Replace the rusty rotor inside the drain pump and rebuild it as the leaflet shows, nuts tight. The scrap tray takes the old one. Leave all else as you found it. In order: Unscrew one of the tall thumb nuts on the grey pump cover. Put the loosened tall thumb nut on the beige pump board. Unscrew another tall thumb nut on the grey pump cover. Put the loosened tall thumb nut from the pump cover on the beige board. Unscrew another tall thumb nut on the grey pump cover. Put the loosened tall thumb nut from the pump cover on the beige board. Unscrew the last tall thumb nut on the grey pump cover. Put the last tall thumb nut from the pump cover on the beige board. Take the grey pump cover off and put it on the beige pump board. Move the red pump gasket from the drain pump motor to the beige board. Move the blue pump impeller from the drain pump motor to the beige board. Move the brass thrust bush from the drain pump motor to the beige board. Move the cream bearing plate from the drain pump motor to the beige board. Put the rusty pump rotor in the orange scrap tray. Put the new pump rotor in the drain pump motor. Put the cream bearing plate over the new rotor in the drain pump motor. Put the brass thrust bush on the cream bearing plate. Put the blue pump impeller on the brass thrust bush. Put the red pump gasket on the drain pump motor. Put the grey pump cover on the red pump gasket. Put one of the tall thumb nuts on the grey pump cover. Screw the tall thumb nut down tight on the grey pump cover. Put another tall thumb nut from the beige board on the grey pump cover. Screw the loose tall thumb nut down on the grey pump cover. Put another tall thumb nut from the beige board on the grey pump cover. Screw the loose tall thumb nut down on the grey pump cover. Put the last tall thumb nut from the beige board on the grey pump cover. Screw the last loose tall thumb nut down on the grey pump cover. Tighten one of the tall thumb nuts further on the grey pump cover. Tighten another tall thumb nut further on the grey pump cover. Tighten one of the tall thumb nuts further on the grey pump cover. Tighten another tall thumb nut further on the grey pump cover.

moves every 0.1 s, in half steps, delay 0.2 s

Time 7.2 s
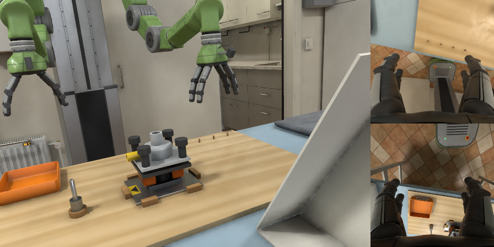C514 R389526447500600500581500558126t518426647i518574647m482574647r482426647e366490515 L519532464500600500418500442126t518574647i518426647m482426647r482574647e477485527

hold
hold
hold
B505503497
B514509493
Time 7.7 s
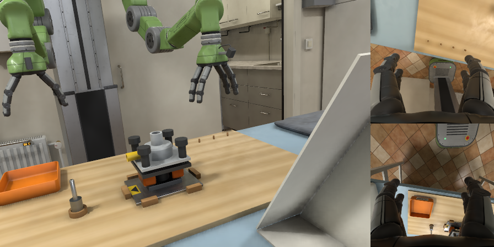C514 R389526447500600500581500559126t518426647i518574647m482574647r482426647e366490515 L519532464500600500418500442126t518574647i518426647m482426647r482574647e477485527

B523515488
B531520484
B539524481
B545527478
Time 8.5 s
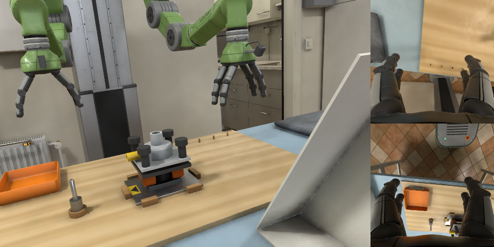C514 R408526434500600500586500550126t518426647i518574647m482574647r482426647e393490503 L538533439500600500413500450126t518574647i518426647m482426647r482574647e505485503

B545528477
B540525480
L495496503 B533520484
B525515488
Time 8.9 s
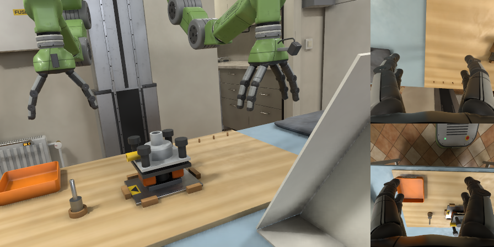C514 R421526423500600500590500544126t518426647i518574647m482574647r482426647e411490494 L552533419500600500410500457126t518574647i518426647m482426647r482574647e522485487

B516510492
hold
hold
hold
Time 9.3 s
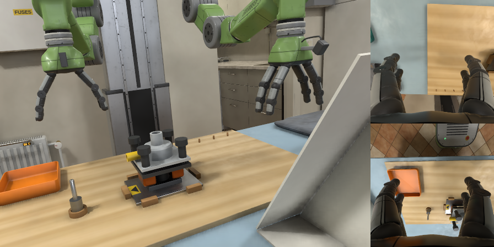C514 R427526418499600500591500541126t518426647i518574647m482574647r482426647e417490491 L557533409500600500408500460126t518574647i518426647m482426647r482574647e528485480

hold
hold
hold
hold
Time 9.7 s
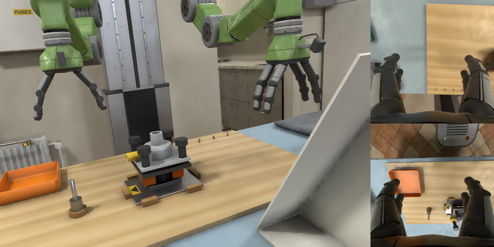C514 R425526419500600500591500541126t518426647i518574647m482574647r482426647e417490490 L556532410500600500408500460126t518574647i518426647m482426647r482574647e528485480

hold
hold
hold
R510490497 L509492520
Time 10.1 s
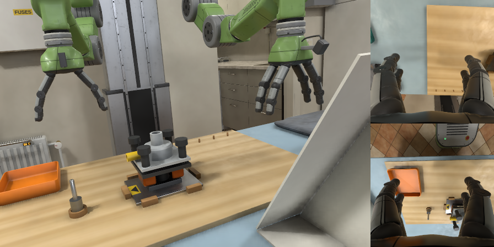C514 R426526418500600500591500541126t518426647i518574647m482574647r482426647e417490490 L557533409500600500408500460126t518574647i518426647m482426647r482574647e528485480

R529482489e504480482 L524486537e506506508
R546472485 L539482555
R558464481 L552478573
R565458478 L560474588
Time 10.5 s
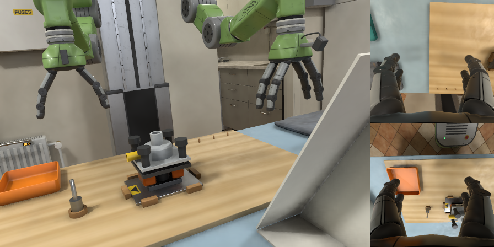C514 R430523417500600500591500541126t518426647i518574647m482574647r482426647e418487487 L560530415500600500408500460126t518574647i518426647m482426647r482574647e529487484

R570454477 L563472595
R570454475 L563470595
R567456477 L562470594
R561460479 L557472587
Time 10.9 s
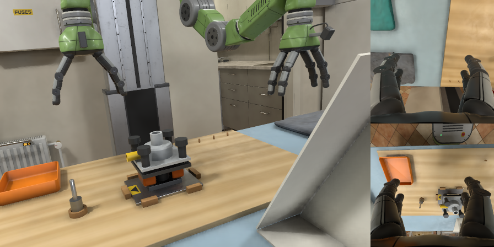C514 R445514411499600500591501541126t518426647i518574647m482574647r482426647e422478478 L573525433500600499408500460126t518574647i518426647m482426647r482574647e533488496

R553466482 L551474579
R544470483 L542478566
R535476487 L534482554
R525482490 L523486540
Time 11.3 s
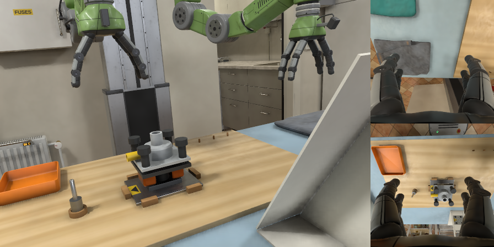C514 R459506406499600500591501541126t518426647i518574647m482574647r482426647e427471470 L586519453500600499408500460126t518574647i518426647m482426647r482574647e534478505

R517486493 L515492528
R509490496 L508496514
hold
hold
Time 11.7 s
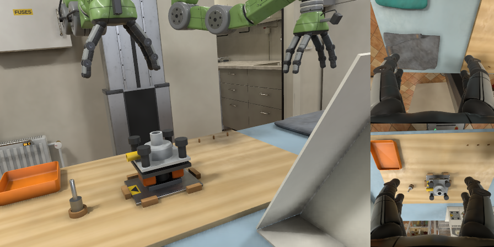C514 R464503404499600500591501541126t518426647i518574647m482574647r482426647e430468467 L591517459500600500408500460126t518574647i518426647m482426647r482574647e534474508

R497500502 L497498502
hold
hold
hold
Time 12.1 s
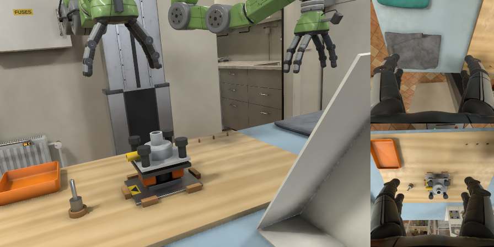C514 R464503404500600500591500541126t518426647i518574647m482574647r482426647e430468467 L591517459500600500408500460126t518574647i518426647m482426647r482574647e534473508

hold
R497498502
L497496502
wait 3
R497504502 L498504501
R497516502e500516497 L498516501e500512497
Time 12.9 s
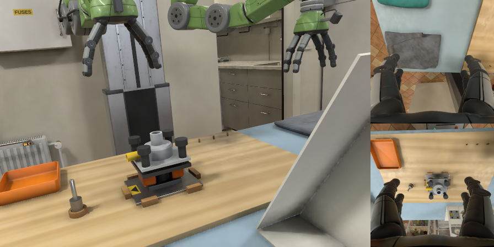C514 R464503404500600500591500541126t518426647i518574647m482574647r482426647e430468467 L590517459500600500408500460126t518574647i518426647m482426647r482574647e534473508

R498534501e500530500 L498532501e500524500
R498540501e502538499 L497540502e500534500
R498538501e502540499 L498538501e500538500
R498536501e502538499 L498534501e502538499
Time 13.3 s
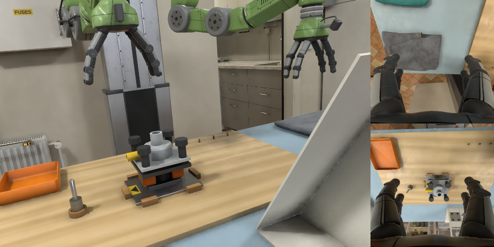C514 R464509404500600500591500541126t518426647i518574647m482574647r482426647e430474468 L590523459500600500408500460126t518574647i518426647m482426647r482574647e534478509

R498532501e502534499 L498530501e502534499
R497522502e500526497 L498522501e502530496
hold
hold
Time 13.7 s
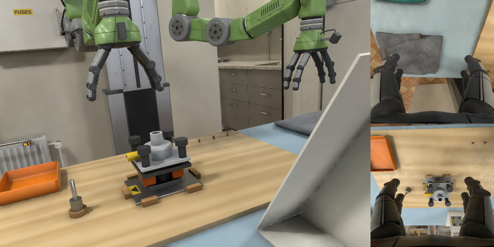C514 R464516404500600500591500541126t518426647i518574647m482574647r482426647e430481468 L591531459500600500408500460126t518574647i518426647m482426647r482574647e534486509

Re502500496 Le500500497
hold
hold
R500504497500518500500t500504500i500496500m500496500r500504500
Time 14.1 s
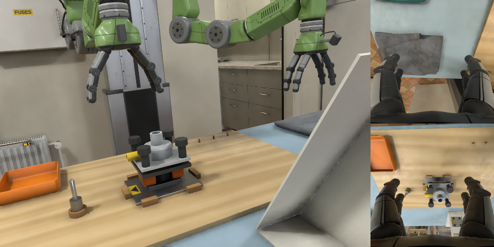C514 R464516404500600500591500541126t518426647i518574647m482574647r482426647e430482467 L590530459500600500408500460126t518574647i518426647m482426647r482574647e534486508

R501508494500538500500t500510500i500490500m500490500r500510500
R502512489500558500500t500512500i500488500m500488500r500512500
R502516486500576500500t500510500i500489500m500489500r500511500
R504520482499592498500t500507500i500489500m500489500r500511500
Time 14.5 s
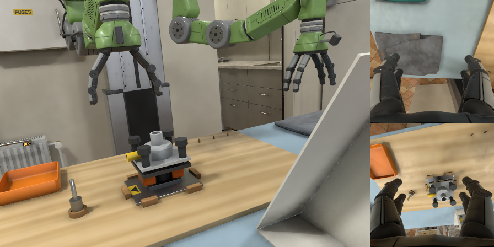C514 R464518403499600501599501515113t518435647i518565647m482565647r482435647e430483466 L591530459500600500408500460126t518574647i518426647m482426647r482574647e534486508

R503522480499602498500t500505500i500489500m500489500r500511500e507516483
R503522480500606500500t500505500i500489500m500489500r500511500e507504485
R503520480498606501500t500506500i500489500m500489500r500511500e507502485
R505520479497604500500t500507500i500489500m500489500r500511500e505502487
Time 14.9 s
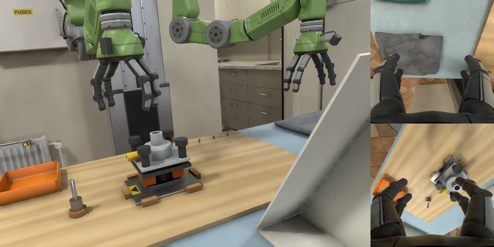C514 R466523398500600501583501444092t518443647i518552647m482552647r482448647e432486462 L591530459500600500408500460126t518574647i518426647m482426647r482574647e534486508

R505518479497602500500t500508500i500489500m500489500r500511500e504506485
R503518483499592498500t500509500i500489500m500489500r500511500
R502516486499580498500t500509500i500488500m500488500r500512500
R501514487499566498500t500509500i500488500m500488500r500512500
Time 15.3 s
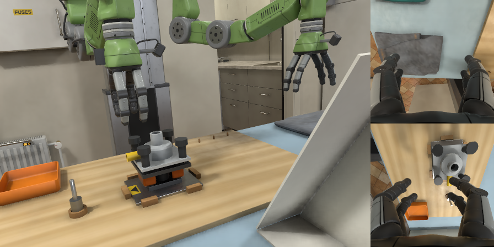C514 R467528393500600501521501402070t518453647i518539647m482539647r482461647e433488459 L590531459500600500408500460126t518574647i518426647m482426647r482574647e534487508

R500512490500554500500t500509500i500487500m500487500r500513500
R501508494498542501500t500511500i500487500m500487500r500513500
R500506497497530500500t500512500i500488500m500488500r500512500
R499502498499514498500t500513499i500494499m500494499r500506499
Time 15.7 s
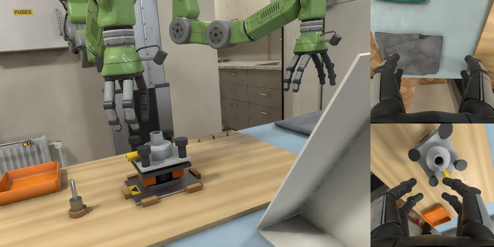C514 R468530391500600501479501402044t518464647i518525647m482525647r482475647e435492456 L590530459500600500408500460126t518574647i518426647m482426647r482574647e534487508

R498500501500504500500t500513499i500496499m500496499r500504499
Rt500504499i500494498m500494498r500506498
R498498501t500513495i500477491m500477491r500523491
Rt500503500i500499500m500499500r500501500
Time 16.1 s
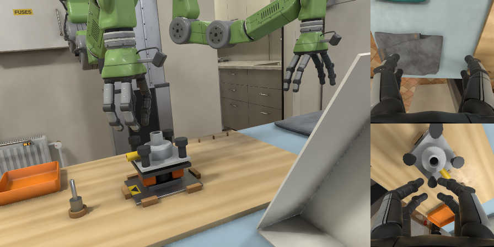C514 R468531390500600500472500404022t518479646i518517646m482517646r482483646e435493456 L590530459500600500408500460126t518574647i518426647m482426647r482574647e534487508

Ri500505502m500505502r500495502
R498504501t500499503
R498518501
R498528501
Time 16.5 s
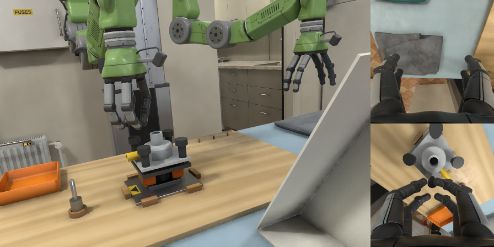C514 R468531390500600500472500404016t518482646i518515646m482515646r482485646e435493456 L591530459500600500408500460126t518574647i518426647m482426647r482574647e534487508

R498530501
R498524501
R498516504
R498512504
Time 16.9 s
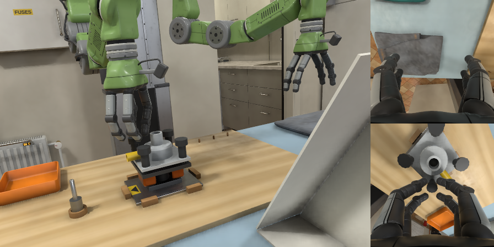C514 R468537390500600501472500404017t518484647i518516647m482516647r482484647e435497456 L591531459500600500408500460126t518574647i518426647m482426647r482574647e534487508

R498508501
R498504501500498500500
hold
hold
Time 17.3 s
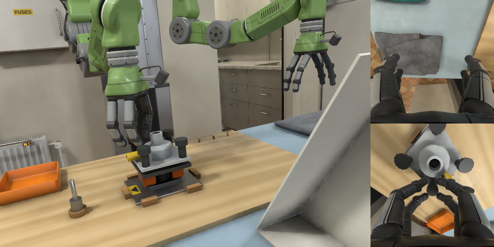C514 R468540390500600500473500404017t518484647i518516647m482516647r482484647e434498457 L590530459500600500408500460126t518574647i518426647m482426647r482574647e534487508

Rt500502500i500499500m500499500r500501500
Rt500505500i500495500m500495500r500505500
Rt500505500
Rt500505500i500495500m500495500r500505500
Rt500505500i500495500m500495500r500505500
Rt500505500i500495500m500495500r500505500
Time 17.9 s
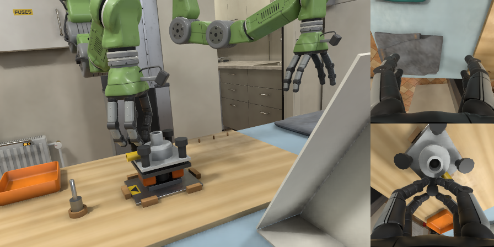C514 R468540390500600500473500404008t518488647i518513647m482513647r482487647e434498457 L591530459500600500408500460126t518574647i518426647m482426647r482574647e534487508

Rt500505500i500495500m500495500r500505500
Rt500504500i500495500m500495500r500505500
Rt500507496i500489495m500489495r500511495
R498500501499484498500t500518490i500475485m500475485r500525485
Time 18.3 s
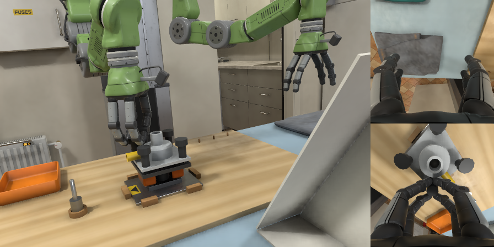C514 R468540390500600500473500404000t518494647i518508647m482508647r482492647e434498457 L590530459500600500408500460126t518574647i518426647m482426647r482574647e534487508

R498500501499460498500t500524486i500467479m500468479r500533479e500490500
R498498501500430500500t500526484i500464475m500465475r500535475
R497498502500402500500t500528482i500462472m500463472r500537472
R498498501500388500500t500530478i500458466m500459467r500541467
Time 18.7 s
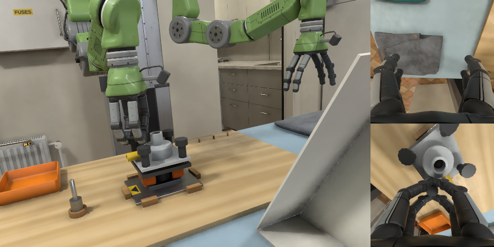C514 R468540390500600500502500400000t519497646i518505646m482504645r482496645e434496457 L591530459500600500408500460126t518574647i518426647m482426647r482574647e534486509

R498498501500386500500t500533475i500455461m500456462r500544462
R498498501500386500500
R498498501500386500500
R498498501500386500500
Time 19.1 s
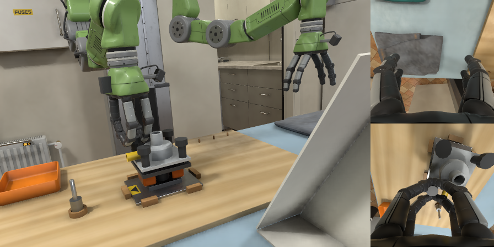C514 R468540390500600500584500445000t519497646i518506646m482504645r482495645e434493458 L591530459500600500408500460126t518574647i518426647m482426647r482574647e534486509

R498498501500384500500
R498498501500384500500
R498498501500386500500
R498498501500386500500
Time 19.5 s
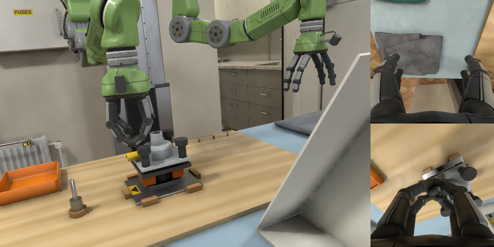C514 R468539390500600500596500530000t519497645i518506646m482504645r482495645e434490458 L591531459500600500408500460126t518574647i518426647m482426647r482574647e534486509

R500498503500386500500
R500498503500386500500
R498498501500386500500
R498498501500386500500
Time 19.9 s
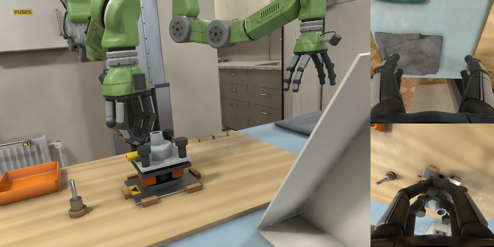C514 R468539390500600500549500587000t519497645i518506646m482504645r482495645e433486459 L590530459500600500408500460126t518574647i518426647m482426647r482574647e534486509

R498498501499386498500
R498498501499386498500
R498500501500384500500
R498500501500384500500
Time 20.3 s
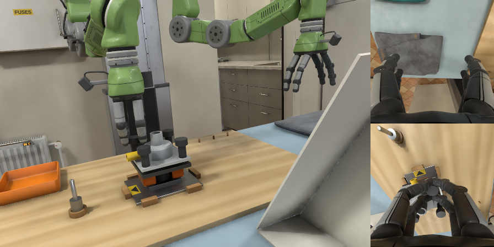C514 R468539390500600500465500594000t519497645i518506646m482504645r482495645e433483459 L590530459500600500408500460126t518574647i518426647m482426647r482574647e534486509

R498498501500386500500
R498498501500386500500
R498498501500386500500e500500500
R498498501499386498500
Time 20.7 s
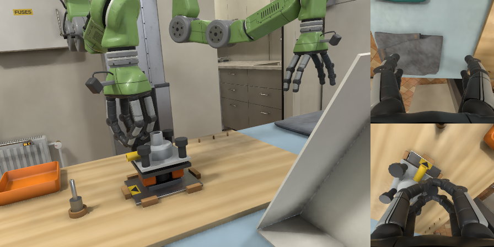C514 R468539390500600500403500522000t519497645i518506646m482504645r482495645e433479459 L591530459500600500408500460126t518574647i518426647m482426647r482574647e534486509

R498498501499386498500e500502500
R498498501500386500500
R498500501500388500500e502500496 Le502498499
R498500501500424500500
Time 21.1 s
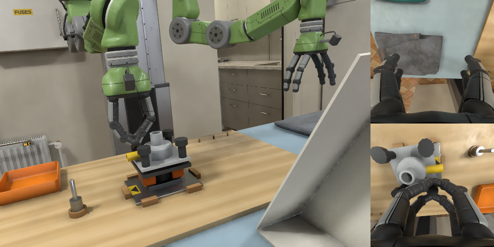C514 R468539390500600500414500449000t519497645i518506646m482504645r482495645e433479459 L590531459500600500408500460126t518574647i518426647m482426647r482574647e534487508

R498498501500470500500
Rt499532476i500456463m500457464r500543464
Rt499527482i500461472m500463473r500537473
Rt500524485i500465476m500466477r500534477
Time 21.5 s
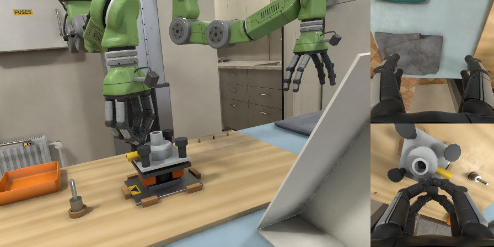C514 R468539390500600500436500423000t519497646i518506646m482504645r482495645e433479459 L590530459500600500408500460126t518574647i518426647m482426647r482574647e534486508

R498498501500506500500t500519489i500471482m500473483r500528483
R498498501500516500500t500505496i500488493m500489494r500511494
R498496501500552500500t500493500i500504500m500505500r500495500
R498492501500592500500t500491501i500508501m500508501r500492501
R500488503500612500500t500493501
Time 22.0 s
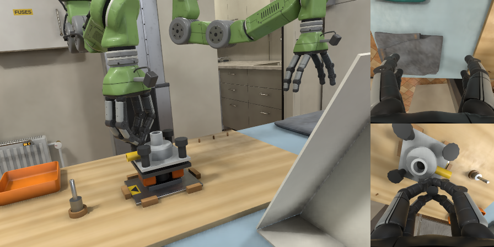C514 R468539390500600500428500431000t519495646i518506646m482505646r482495646e433480459 L590530459500600500408500460126t518574647i518426647m482426647r482574647e534486508

R500490503500616500500m500505501r500494501
R498494501500616500500i500502500r500497500
R498496501500618500500r500499500
R498498501500616500500
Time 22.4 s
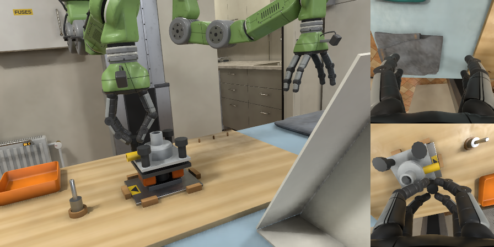C514 R468537390500600500400500507010t519487647i518513647m482513646r482487646e433484459 L591531459500600500408500460126t518574647i518426647m482426647r482574647e534486508

R498500501500616500500
R498500501500616500500
R497498502500616500500
R498500501500618500500
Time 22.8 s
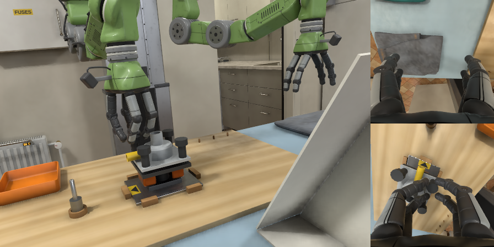C514 R468537390501600500443500582010t519487647i518513646m482513647r482488646e434488458 L591530459500600500408500460126t518574647i518426647m482426647r482574647e534486508

R498500501501618502500
R498500501501616502500
R498498501500616500500
R497498502500616500500
